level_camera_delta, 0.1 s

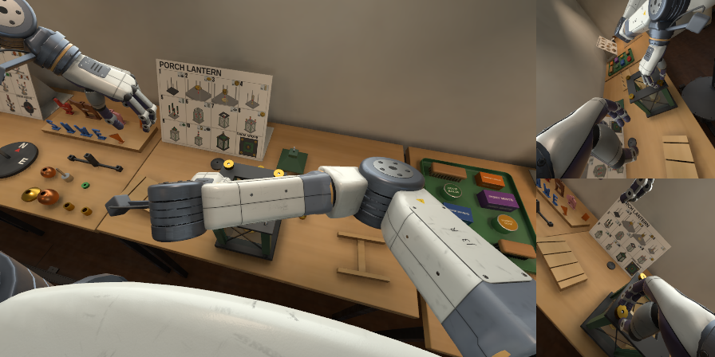R -131 469 248, 0 100 0, 1 0 100, 15, tips 9 32 123, 24 62 125, 6 61 124, -10 43 56, -22 41 51. L -294 347 386, 0 100 0, -100 0 -1, 44, tips 15 -17 124, 24 -77 125, 6 -76 125, -10 -40 66, -21 -39 59. Base. Head 14 55. Camera 1455, 0 82 57, 100 0 0

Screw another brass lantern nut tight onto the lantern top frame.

R497500500500502500499t499499500i500501500m499501500r500500500l501499501 L499501500500500500499t500500500i500500500m500500500r500500500l500500500 B500500500
